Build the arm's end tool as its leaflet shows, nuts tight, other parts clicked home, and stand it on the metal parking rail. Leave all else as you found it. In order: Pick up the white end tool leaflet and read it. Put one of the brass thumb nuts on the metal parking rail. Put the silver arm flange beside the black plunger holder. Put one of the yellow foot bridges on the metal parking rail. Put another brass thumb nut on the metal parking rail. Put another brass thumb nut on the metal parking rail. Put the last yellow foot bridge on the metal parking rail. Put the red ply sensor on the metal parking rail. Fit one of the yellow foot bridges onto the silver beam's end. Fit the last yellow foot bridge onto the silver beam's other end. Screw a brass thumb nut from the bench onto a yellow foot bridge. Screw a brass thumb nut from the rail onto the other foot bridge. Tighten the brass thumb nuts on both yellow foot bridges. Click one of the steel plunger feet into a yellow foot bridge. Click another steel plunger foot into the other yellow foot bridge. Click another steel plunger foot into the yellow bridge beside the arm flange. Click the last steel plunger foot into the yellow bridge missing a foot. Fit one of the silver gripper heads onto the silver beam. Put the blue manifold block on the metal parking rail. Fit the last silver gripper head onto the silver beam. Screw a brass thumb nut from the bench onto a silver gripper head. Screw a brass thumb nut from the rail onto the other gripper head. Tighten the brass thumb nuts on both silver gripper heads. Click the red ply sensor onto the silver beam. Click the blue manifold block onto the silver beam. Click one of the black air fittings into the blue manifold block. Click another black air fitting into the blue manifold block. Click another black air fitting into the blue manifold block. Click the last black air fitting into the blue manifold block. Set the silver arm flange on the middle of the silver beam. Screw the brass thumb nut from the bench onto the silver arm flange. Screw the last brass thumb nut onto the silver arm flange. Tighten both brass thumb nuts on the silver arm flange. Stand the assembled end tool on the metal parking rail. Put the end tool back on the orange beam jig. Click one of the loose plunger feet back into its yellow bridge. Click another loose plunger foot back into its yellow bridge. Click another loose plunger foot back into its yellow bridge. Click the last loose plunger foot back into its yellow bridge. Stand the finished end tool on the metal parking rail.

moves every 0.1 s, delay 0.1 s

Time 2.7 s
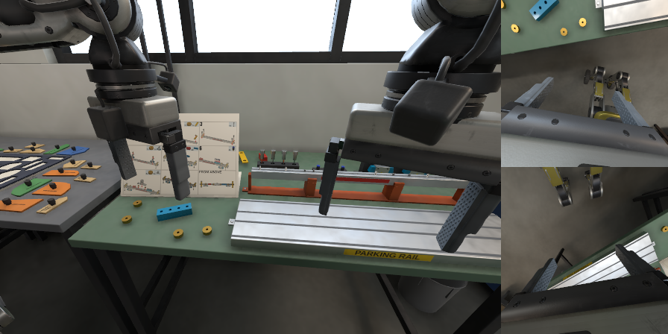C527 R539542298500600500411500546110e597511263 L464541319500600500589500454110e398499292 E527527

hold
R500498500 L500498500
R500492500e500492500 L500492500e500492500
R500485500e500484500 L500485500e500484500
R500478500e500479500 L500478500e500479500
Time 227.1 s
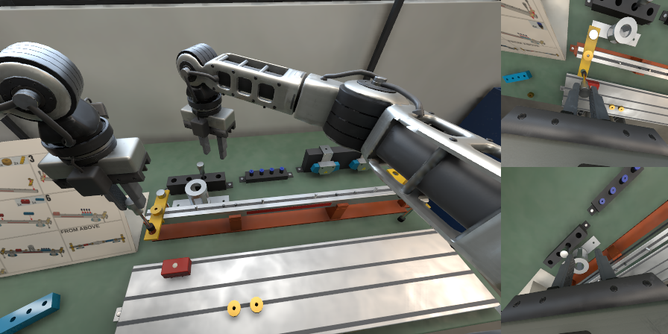C546 R475589351501600499592499461038e538539316 L448577304500600500599500513019e385518270 E493546

R481514506
R493509503
R498503502
hold
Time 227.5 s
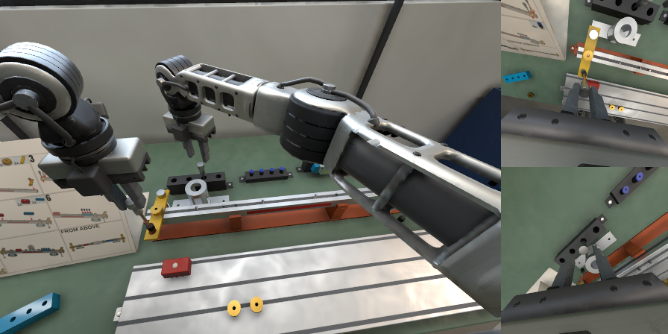C546 R466594353501600500592499461038e524539311 L448577304500600500599500513019e385518270 E493546

hold
R500504501
R500508501
R500513500
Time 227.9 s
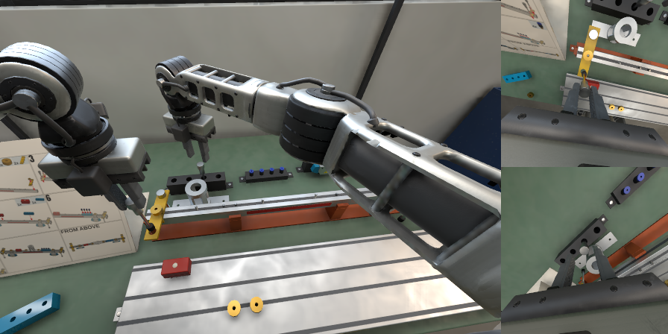C546 R465595353501600500592500461038e523539311 L448577304500600500599500513019e385518270 E493546

R500516500
R500517500
R500513500
R500508499
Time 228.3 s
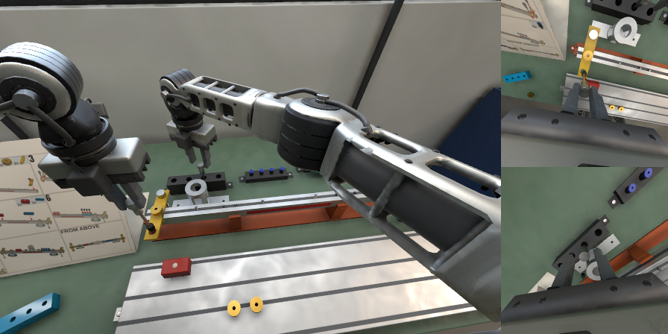C546 R465601353501600500592500461038e523542310 L448577304500600500599500513019e385518270 E493546

R500504500
hold
hold
hold
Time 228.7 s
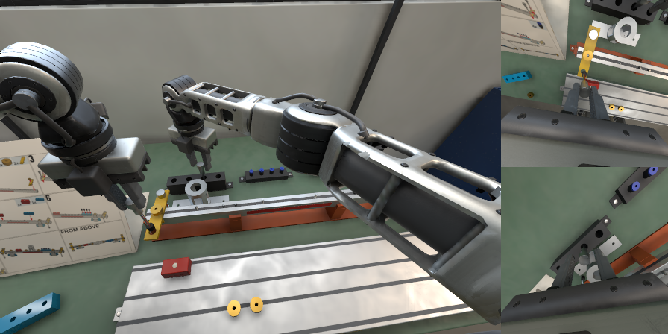C546 R465603353501600500592500461038e522543309 L448577304500600500599500513019e385518270 E493546

R499500500500500500462
hold
R500500500
hold
hold
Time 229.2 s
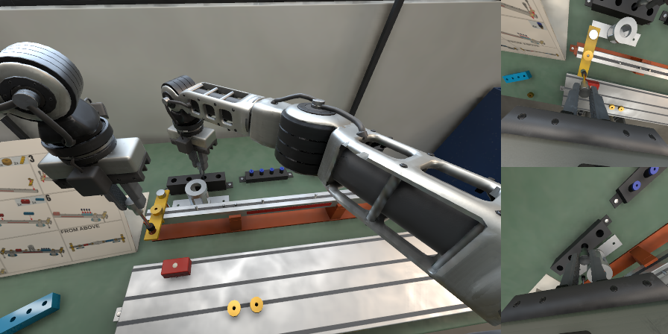C546 R465603353501600500592500461019e522543309 L448577304500600500599500513019e385518270 E493546

hold
R500494500
R500487500
R500477500
